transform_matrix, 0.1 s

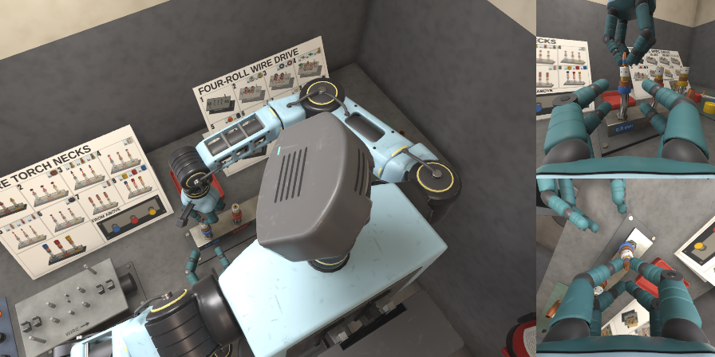R 366 109 177, 0 0 -100, 79 61 0, 4, tips 18 -9 131, 19 12 131, -19 5 130, -19 -6 130. L 290 151 120, 90 -38 22, -39 -92 0, 42, tips 19 29 131, 19 -30 132, -19 -29 131, -19 29 131. Base. Camera -88 165 1079, 45 -23 -86, -49 -87 -2
right matrix: -0.614 0.789 0.003 0.366 0.789 0.614 -0.002 0.109 -0.004 0.001 -1.000 0.177; gripper: 0.004; thumb: 0.018 -0.009 0.131; index: 0.019 0.012 0.131; middle: -0.019 0.005 0.130; ring: -0.019 -0.006 0.130
left matrix: -0.201 -0.390 0.899 0.290 0.086 -0.921 -0.380 0.151 0.976 0.001 0.219 0.120; gripper: 0.042; thumb: 0.019 0.029 0.131; index: 0.019 -0.030 0.132; middle: -0.019 -0.029 0.131; ring: -0.019 0.029 0.131
base: 0.000 0.000 0.000

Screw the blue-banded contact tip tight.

right matrix: -0.303 0.953 0.001 0.360 0.953 0.303 -0.004 0.107 -0.004 -0.001 -1.000 0.177; gripper: 0.000; thumb: 0.019 0.006 0.124; index: 0.019 -0.008 0.121; middle: -0.019 -0.012 0.120; ring: -0.019 0.011 0.121
left matrix: -0.201 -0.390 0.899 0.290 0.086 -0.921 -0.380 0.151 0.976 0.001 0.218 0.120; index: 0.019 -0.029 0.131; middle: -0.019 -0.028 0.131
